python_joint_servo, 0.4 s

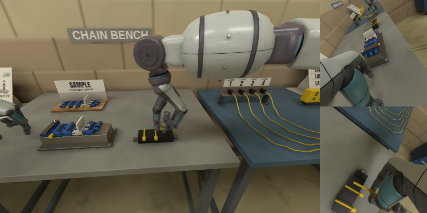R joints 146 29 -100 106 106 -100 162, 664 -18 945, -8 37 -92, 1 -93 -38, 0, tips 21 45 153, 24 73 155, 9 54 85. L joints 139 77 -100 83 126 -77 -69, 699 546 901, 1 1 -100, -32 95 1, 43, tips 21 -14 153, 21 -101 155, 9 -54 93. Torso joints 274. Base. Camera 269 -3 1250, 87 -2 -49, -3 -100 0
right.servo_j([2.550, 0.501, -1.746, 1.851, 1.845, -1.753, 2.829])
right.gripper.move(0.000)
right.move_thumb(0.021, 0.045, 0.153)
right.move_index(0.024, 0.073, 0.155)
right.move_middle(0.009, 0.054, 0.085)
left.servo_j([2.419, 1.348, -1.746, 1.455, 2.198, -1.342, -1.198])
left.gripper.move(0.043)
left.move_thumb(0.021, -0.014, 0.153)
left.move_index(0.021, -0.101, 0.155)
left.move_middle(0.009, -0.054, 0.093)
torso.move(0.274)
base.move(0.000, 0.000, 0.000)

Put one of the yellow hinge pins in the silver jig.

right.servo_j([2.598, 0.306, -1.775, 1.768, 1.951, -1.702, 2.930])
right.move_thumb(0.022, 0.050, 0.151)
right.move_index(0.025, 0.067, 0.153)
right.move_middle(0.009, 0.054, 0.082)
left.servo_j([2.418, 1.349, -1.746, 1.456, 2.198, -1.341, -1.198])
left.move_thumb(0.021, -0.013, 0.153)
